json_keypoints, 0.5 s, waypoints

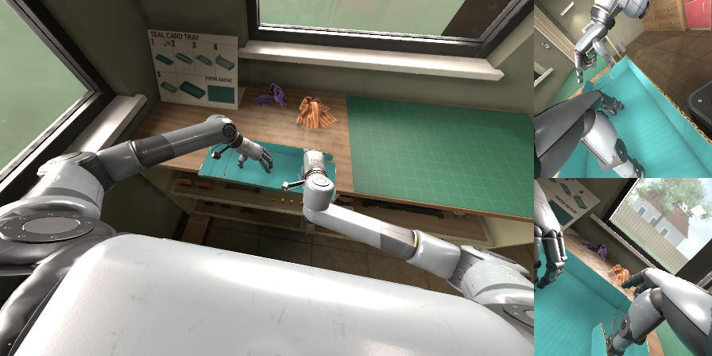R 511 -70 866, 42 0 -91, 91 1 42, 69, tips 17 -12 122, 29 105 124, 6 44 75, -13 40 67. L 500 130 817, -1 -3 -100, -5 100 -3, 96, tips 17 11 121, 29 -106 123, 6 -107 125, -18 -107 121. Base. Head 10 60. Camera 111 10 1424, 49 9 -86, 17 -98 0
{"right": {"points": [460.7, -70.2, 975.1, 470.7, -70.6, 847.4, 551.8, -69.9, 885.1], "thumb": [16.5, -11.8, 122.2], "index": [28.9, 104.8, 123.9], "middle": [5.6, 43.6, 75.1], "ring": [-13.1, 40.1, 66.9]}, "left": {"points": [501.0, 133.5, 936.6, 496.9, 187.7, 814.8, 502.7, 71.9, 818.4], "thumb": [17.3, 10.5, 121.4], "index": [29.1, -106.0, 123.5], "middle": [5.6, -107.3, 124.5], "ring": [-18.0, -107.0, 121.0]}, "base": [0.0, 0.0, 0.000], "head": [0.175, 1.048]}

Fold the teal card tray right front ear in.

{"right": {"points": [454.1, -52.3, 971.2, 463.2, -52.7, 843.3, 545.3, -52.1, 881.0], "thumb": [17.5, -12.8, 122.2], "index": [29.2, 104.9, 123.9], "middle": [5.6, 43.6, 75.2], "ring": [-13.1, 40.1, 67.0]}, "left": {"points": [500.0, 136.7, 915.5, 493.3, 188.5, 795.2, 497.2, 83.0, 795.9], "thumb": [13.5, 7.8, 122.4], "middle": [5.6, -93.7, 127.4]}, "head": [0.172, 1.046]}
